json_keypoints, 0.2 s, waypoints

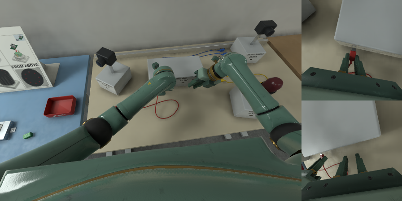R 461 -271 65, 21 38 -90, -9 -91 -41, 24. L 473 -95 39, 38 -1 -93, -3 -100 0, 16. Base. Camera 117 -8 595, 47 -6 -88, -12 -99 0
{"right": {"points": [435.5, -316.7, 173.2, 462.9, -250.9, 74.2, 458.8, -290.8, 56.3]}, "left": {"points": [427.9, -93.6, 150.2, 472.8, -112.9, 39.1, 474.0, -77.0, 39.1]}, "base": [0.0, 0.0, 0.000]}

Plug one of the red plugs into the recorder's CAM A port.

{"left": {"points": [427.5, -93.2, 151.1, 472.6, -104.7, 40.1, 473.3, -84.4, 40.1]}, "base": [0.0, 0.1, 0.000]}
